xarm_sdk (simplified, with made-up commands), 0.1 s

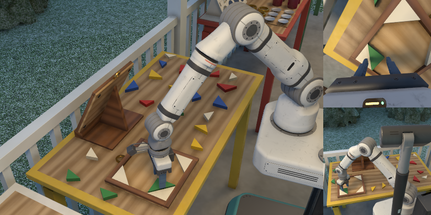R 446 374 53, 1 0 -100, 61 -79 0, 54. Base. Camera 142 1140 960, 29 -75 -60, -94 -35 -1
arm.set_servo_cartesian([445.9, 373.7, 52.9, 179.7, -0.2, 37.9])
arm.set_gripper_position(414)
base.move(0.0, 0.0, 0.0)

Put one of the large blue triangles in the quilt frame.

arm.set_servo_cartesian([446.1, 373.8, 54.8, 179.7, -0.1, 37.9])
base.move(0.1, 0.0, 0.0)
